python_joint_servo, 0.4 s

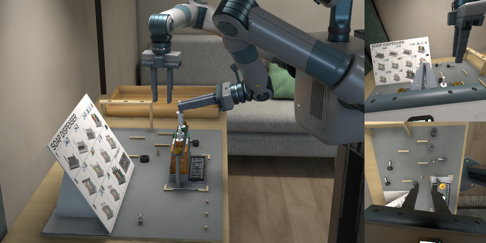R joints 113 59 -101 116 -76 92 -3, 518 -331 1067, 0 0 -100, -87 50 0, 40. L joints 123 -20 -120 133 -146 98 -31, 491 -177 1091, 90 -35 -26, -35 -93 2, 7. Torso joints 702. Base. Camera 932 1351 1661, -26 -89 -37, -96 28 -1
right.servo_j([1.964, 1.033, -1.761, 2.033, -1.333, 1.612, -0.061])
right.gripper.move(0.040)
left.servo_j([2.153, -0.346, -2.088, 2.313, -2.545, 1.707, -0.543])
left.gripper.move(0.007)
torso.move(0.702)
base.move(0.000, 0.000, 0.000)

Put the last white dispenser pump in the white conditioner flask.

right.servo_j([1.965, 1.033, -1.760, 2.034, -1.332, 1.613, -0.060])
left.servo_j([2.022, -0.372, -2.152, 2.288, -2.625, 1.783, -0.550])
left.gripper.move(0.000)
